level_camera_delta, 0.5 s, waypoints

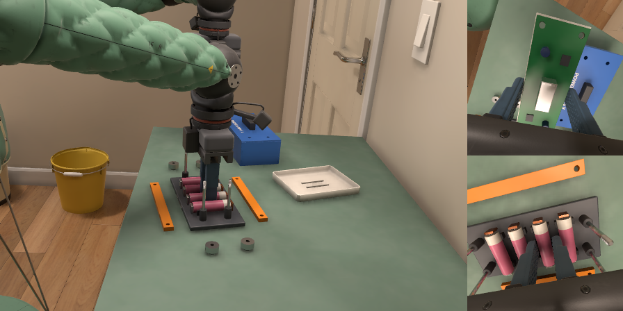R -18 382 776, 0 100 0, 28 0 -96, 21. L -31 283 1076, 0 100 0, 96 1 29, 57. Camera 416, 3 38 93, 100 -7 0

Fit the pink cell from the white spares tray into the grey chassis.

R500486500500500500500 L500500500500500500498
